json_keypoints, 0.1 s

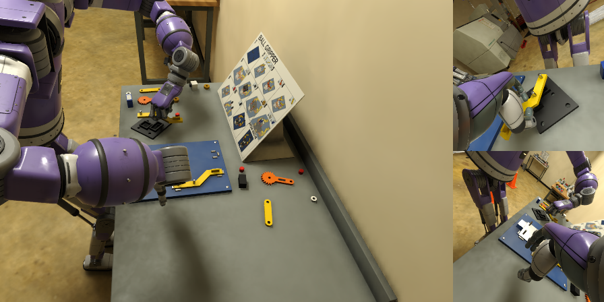R 302 -350 938, -1 -3 -100, -10 99 -3, 50, tips 15 14 125, 23 79 126, 7 80 125, -10 40 66. L 327 17 883, -2 -1 -100, 73 68 -2, 7, tips 18 -31 107, 18 -62 108, 6 -45 62, -10 -43 56. Base. Camera 308 -842 1575, 22 68 -70, 97 -21 10
{"right": {"points": [303.4, -346.0, 1058.4, 305.8, -385.1, 939.6, 298.4, -315.1, 937.3], "thumb": [15.1, 14.2, 124.5], "index": [23.2, 79.4, 125.8], "middle": [6.7, 79.8, 125.2], "ring": [-10.0, 40.2, 65.9]}, "left": {"points": [329.2, 17.8, 1002.5, 336.7, 25.8, 882.2, 316.9, 7.3, 882.8], "thumb": [17.5, -31.1, 106.6], "index": [17.9, -61.5, 108.1], "middle": [6.1, -44.8, 62.4], "ring": [-10.1, -42.9, 56.1]}, "base": [0.0, 0.0, 0.000]}

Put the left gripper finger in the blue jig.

{"right": {"points": [304.1, -346.1, 1058.0, 306.3, -385.0, 939.2, 299.0, -315.2, 936.9], "thumb": [15.3, 14.0, 123.7], "index": [23.2, 79.9, 125.3], "ring": [-10.0, 40.2, 65.2]}, "left": {"points": [330.0, 17.6, 1002.5, 334.8, 23.2, 882.3, 320.2, 9.6, 882.7], "thumb": [17.7, -38.7, 103.0], "index": [19.6, -52.7, 103.4], "ring": [-10.1, -42.6, 56.0]}, "base": [20.2, -30.0, 0.000]}
